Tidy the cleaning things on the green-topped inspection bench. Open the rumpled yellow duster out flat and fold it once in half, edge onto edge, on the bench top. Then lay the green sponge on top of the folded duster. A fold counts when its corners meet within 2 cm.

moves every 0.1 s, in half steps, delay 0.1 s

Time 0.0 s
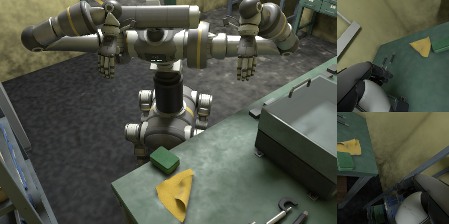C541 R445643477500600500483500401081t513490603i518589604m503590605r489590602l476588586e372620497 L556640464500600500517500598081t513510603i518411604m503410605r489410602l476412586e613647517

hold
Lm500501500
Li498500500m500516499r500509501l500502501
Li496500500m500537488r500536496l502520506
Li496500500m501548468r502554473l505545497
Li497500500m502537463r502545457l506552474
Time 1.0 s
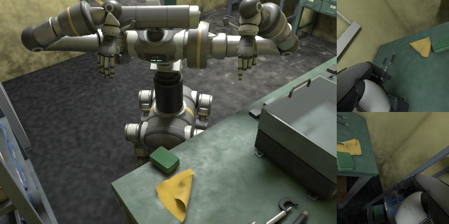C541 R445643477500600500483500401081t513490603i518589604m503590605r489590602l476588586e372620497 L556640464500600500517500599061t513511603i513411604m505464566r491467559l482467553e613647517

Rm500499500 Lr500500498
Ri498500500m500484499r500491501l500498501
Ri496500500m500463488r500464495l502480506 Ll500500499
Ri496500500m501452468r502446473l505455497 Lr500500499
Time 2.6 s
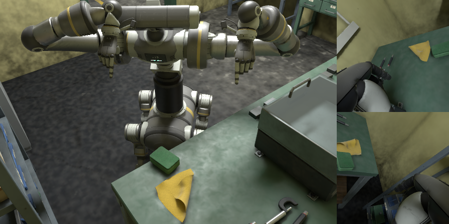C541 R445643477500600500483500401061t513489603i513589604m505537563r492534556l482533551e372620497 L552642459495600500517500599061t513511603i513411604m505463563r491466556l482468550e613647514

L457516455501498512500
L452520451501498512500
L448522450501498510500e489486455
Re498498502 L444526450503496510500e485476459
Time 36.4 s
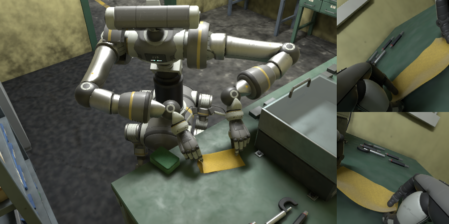C541 R519704420538591486521476405009t512524604i514554605m505537559r492534552l482534547e419660462 L552704426504597477485524596009t512476604i513446605m506463559r492466552l482466547e611652505

Ri499502500m500499503r500500502 Lm500500502r500500502l500500501
Li500501500m500500502
Rl500500501 Ll500500501
Ri500499500l500500501 Ll501501502
hold
Rt500502500i501498500l501499501
R496496502t500507499i501494499m500500499r500500499 L502496504
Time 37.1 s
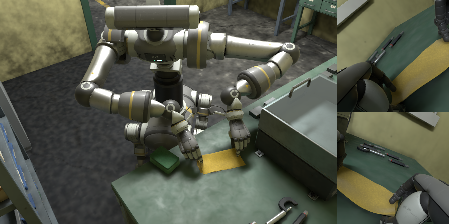C541 R519704420538591486522476405014t513520604i512558605m506536562r492534555l482533549e419660462 L552704426504597477485524596014t512479604i513442605m505463562r492466555l482467550e611652505

R492492507t501511498i502490498m500500497r500500497l501500498 L505492508
R487488509t500499500i500501500m500500499r500500499l500500499 L505488514
R485484511m500500502r500500501l500500501 L505484516
R484476505506500502500m500500502 L507476510506500502500
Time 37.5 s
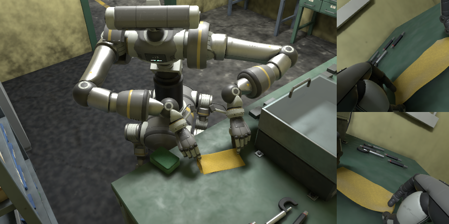C541 R517702421538591486521476405006t513526603i514553604m506536560r492534553l482533548e417660462 L553702428504597477485524596014t512479604i513442605m505463563r492466556l482467550e611657508

R484468499514498503500 L510468503514500503500
R483458487521500507500 L512460495522500502500
R485452481527500508500 L511454487528500504500
R491456485525500506500 L509458485524500504500
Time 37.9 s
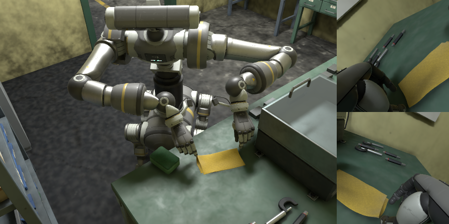C541 R514694420535593497522488403012t513522604i513557605m506536562r492534555l482533550e415653462 L555695429502599489484512598014t512479604i513442605m505463563r492466556l482467550e612659509

R493470488518500503500 L505470492518500503500
R496484494510500501500 L504482496
hold
L500500500
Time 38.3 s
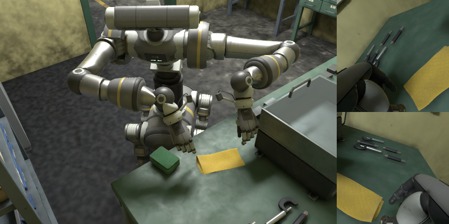C541 R512689419534594508522500403013t513521604i513557605m506536562r492534555l482533550e416646462 L556689427500600500484500599014t512479604i513442605m505463563r492466556l482467550e611651505

hold
Rt500498500i500502500
R498500500500504500500t500495500i500505500 L500494500
R492496501500508502500t500491500i500508500 L500484502
R484492499498518504500t500489500i499510500 L498468504500502500500
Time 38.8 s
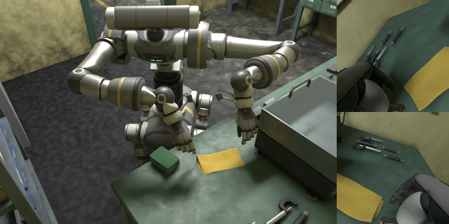C541 R512689419533594507521500402017t513519604i513560605m506536562r492534555l482533550e416646462 L556688427500600500484500599014t512479604i513442605m505463563r492466556l482467550e611651505

R478488500498526506500t500488500i499511500 L496454506
R474486502500532506500t500488500i500512500 L497442508500502500500
R472484502501534508500t500488500i500512500 L497438508
R470484502501536508500t500488500i500512500 L496438506502502500500
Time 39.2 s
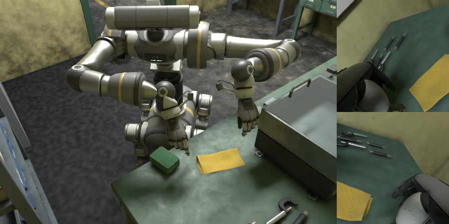C541 R507686419530595500500500400037t513505604i513574605m506536562r492534555l482533550e416643462 L555677429500600499486501599014t512479604i513442605m505463563r492466556l482467550e611649505

R472486502501536508500t500489500i500511500 L498438506502504500500
R472490502501536508500t500492499i500507499e514474501 L497438508
R472492502501536508500 L497438508500502500500
R472498500503536508500t500498500 L497436508500502500500
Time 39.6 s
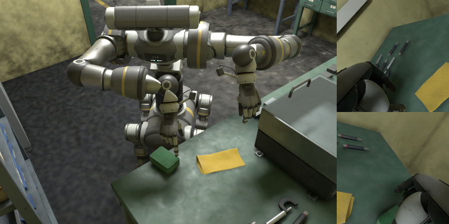C541 R500683419524597493474500404056t513492604i513586605m506536562r492534555l482533550e418637462 L555664430500600500488500599014t512479604i513442605m505463563r492466556l482467550e610643504

R472506500505536508500 L497436508500502500500
R472510500505536508500 L496438506500502500500
R472508500502534506500 L496438506500502500500
R472508500502534506500 L499440508500502500500e494474496
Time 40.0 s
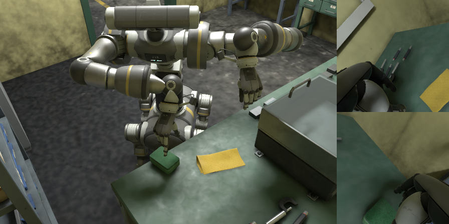C541 R494685419516598490449500414057t512491604i513585605m506536562r492534555l482533550e421635462 L554650432500600500489500599014t512479604i513442605m505463563r492466556l482467550e609635503

R474508500504534506500 L499442508500502500500
R480508499504526506500 L498456504500502500500
R486504499502518504500 L498468504500502500500
R492502501 L498482504
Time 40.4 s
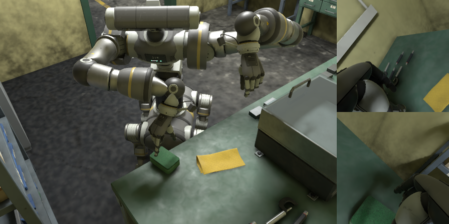C541 R489686419510599490431500427057t513491604i513585605m506536562r492534555l482533550e424636462 L554639433500600500491500600014t512479604i513442605m505463563r492466556l482467550e607629503

hold
hold
R500500500
L500500500
R500506500
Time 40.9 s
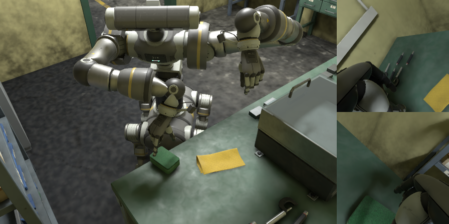C541 R488686419510599490430500429057t513491604i513585605m506536562r492534555l482533550e424636461 L553638434500600500491500600014t512479604i513442605m505463563r492466556l482467550e607628503

R500514500
R502528500
R504542498500498500500
R504548498
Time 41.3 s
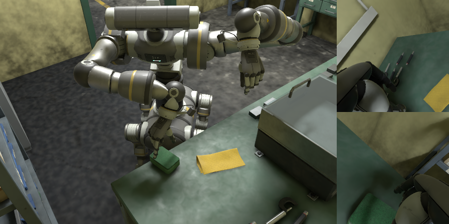C541 R488691419510599490430500429057t513491604i513585605m506536562r492534555l482533550e424638461 L553638434500600500491500600014t512479604i513442605m505463563r492466556l482467550e607628503

R502548498500498500500
R502542500
R500534500500498500500
R500522500
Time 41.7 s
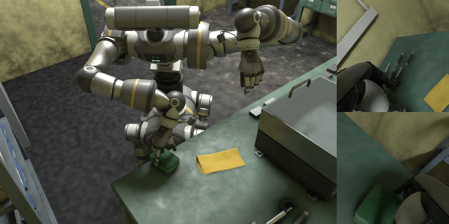C541 R489700418510599490431500428057t513491604i513585605m506536562r492534555l482533550e425643460 L553638434500600500491500600014t512479604i513442605m505463563r492466556l482467550e607628503

R500514500
R500508500
hold
hold
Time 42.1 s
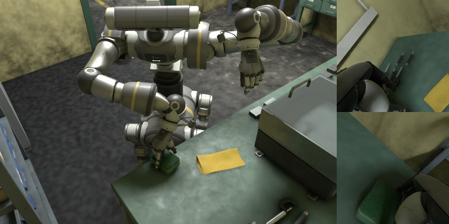C541 R489703418510599490431500427057t513491604i513585605m506536562r492534555l482533550e425645460 L553638434500600500491500600014t512479604i513442605m505463563r492466556l482467550e607628503

Rt500503501i500499500
Rt500507501i500496500
Rt500510501i500493500
Rt500512500i500493499
Rt500510500i500494499
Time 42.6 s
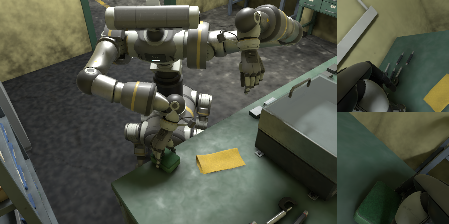C541 R489703418510599490431500427048t513497605i513580607m506536562r492534555l482533550e425645460 L553638434500600500491500600014t512479604i513442605m505463563r492466556l482467550e607628503

Rt500510499i500494499
Rt500504500i500495500
Rt500504500i500495500
Rt500504500i500494500
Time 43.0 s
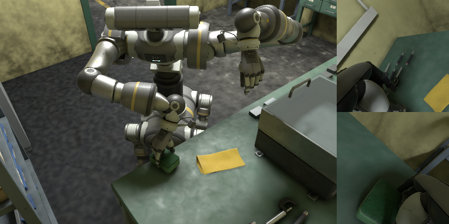C541 R489703418510599490431500427037t513506604i513574605m506536562r492534555l482533550e425645460 L553638434500600500491500600014t512479604i513442605m505463563r492466556l482467550e607628503

Rt500504500
Ri500494500
Rt500504500
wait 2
Rt500502500i500497500
Rt501507500i501492500m500500499r500500499l500500499
Rt501512499i501488499m500500497r500500497l500500498
Rt501513499i501486499l501500498
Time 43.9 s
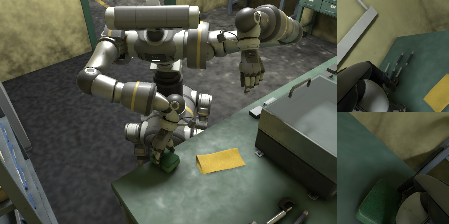C541 R489703418510599490431500427033t513507604i512570605m506536562r492534555l482533550e425645460 L553638434500600500491500600014t512479604i513442605m505463563r492466556l482467550e607628503

Rt501513499i501487499m500500497l501500498
Rt500512499i501488499m500500497r500500498l501501498
Rt500510499i501491499r500500498
Rt500507500i500494500m500500497r500500498l500500498
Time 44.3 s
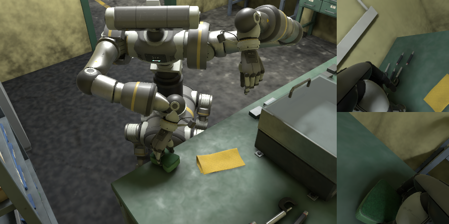C541 R489703418510599490431500427025t513512604i513564605m506536558r492534552l483533547e425645460 L553638434500600500491500600014t512479604i513442605m505463563r492466556l482467550e607628503

Rt500505500i500496500r500500498l500500498
Rt500504500i500496500m500501499r500501499
R500496500t500504500i500496500m500501501l500501500
R500488500t500504500i500496500m500500502r500500501l500500502
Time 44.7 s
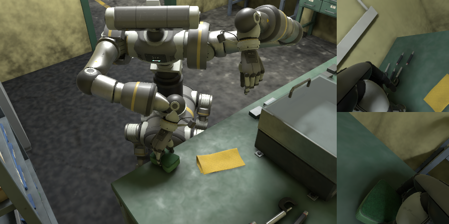C541 R489703418510599490431500427028t513511605i512566606m506537555r492534550l482533545e425645460 L553638434500600500491500600014t512479604i513442605m505463563r492466556l482467550e607628503

R500474500t500504500i500497500m500500503r500500502
R504460500500498500500m500500503r500500503l500499502
R512452501500494500500i501496499l500500502
R528458500500486500500t501504499m500500502r500500502
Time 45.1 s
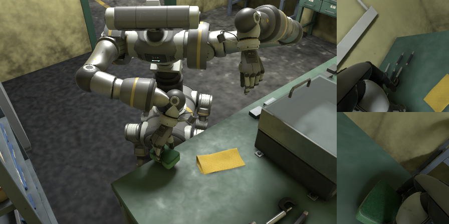C541 R489696418510599490432500427030t512510605i512568606m506537559r492534552l482533547e425642460 L553638434500600500491500600014t512479604i513442605m505463563r492466556l482467550e607628503

R542466499500476500500t501505499i501494499
R556476498500468500500t501510499i501490499
R562482498500466500500t500515499i501486499m500500498r500500498l500500498e528510498
R564484497500464500500t500514499e528520496
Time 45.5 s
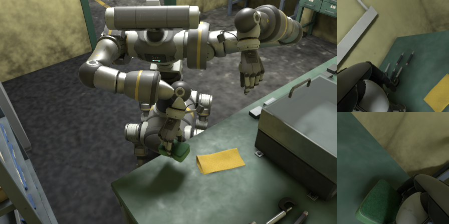C541 R499690418512599492448500415029t513510604i513566605m506537560r492534554l482533548e428638461 L553638434500600500491500600014t512479604i513442605m505463563r492466556l482467550e607628503

R564486497500464500500t500509499i500491499m500500497
R564490497500464500500t500506499i500494499m500500497r500500498l501501498
R566496497500464500500t500505499i500496499
R564504497500464498500t501504500i501496500m500500499
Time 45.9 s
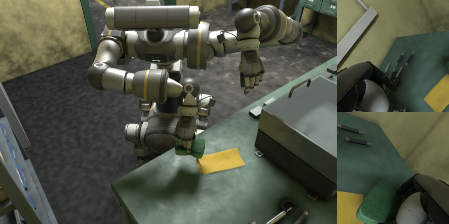C541 R513687418513599496472500404025t512512604i512564605m506537556r492534551l482534546e435640460 L553638434500600500491500600014t512479604i513442605m505463563r492466556l482467550e607628503

R564512497500464498500i501496500m500500501r500500501l500499501
R564516497500464500500t500504500i500496500m500500503l500499502
R564518497500466500500r500500502
R562516500500466498500t500505500i500496500m500500503l500500502
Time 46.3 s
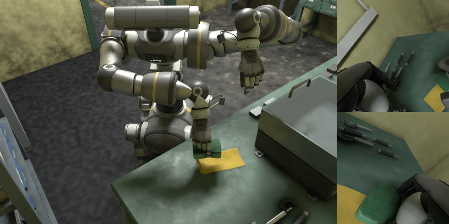C541 R527690417513599500499500400029t513510605i512566606m506537558r492534551l482533546e443642460 L553638434500600500491500600014t512479604i513442605m505463563r492466556l482467550e607628503

R552512498500470498500r500500502
R536508499498480500500t500505500
R522506500498488500500m500500501l500500501
R510504499
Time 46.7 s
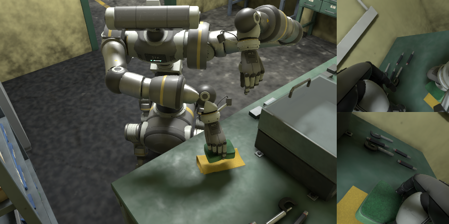C541 R537692417513599502518500402030t512509605i512567606m506537560r492534553l482533548e450645461 L553638434500600500491500600014t512479604i513442605m505463563r492466556l482467550e607628503

Rr500500501
hold
Rt501507499i501494499
Ri501493499r500500499
R500506500m500500499
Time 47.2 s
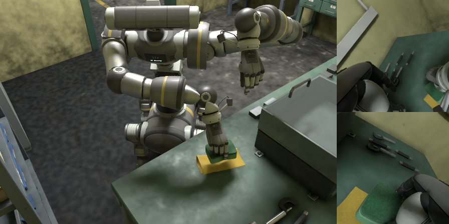C541 R538693417514599502519500402030t512509605i512567606m506537560r492534554l482533549e451646461 L553638434500600500491500600014t512479604i513442605m505463563r492466556l482467550e607628503

R500514500t500506500i500494500l500500499
R500524500i500495500
R500528500t500505500e500534500
R500532500m500500501l500500501e500544500
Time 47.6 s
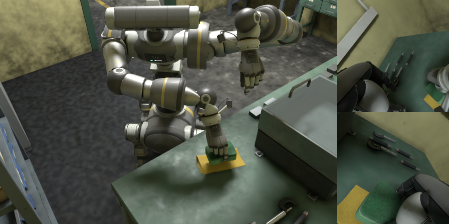C541 R538695417514599502519500402030t513510604i512567606m506537560r492534553l482533548e451647461 L553638434500600500491500600014t512479604i513442605m505463563r492466556l482467550e607628503

R500530500r500500501
R500520500i501495500
R500510500
hold
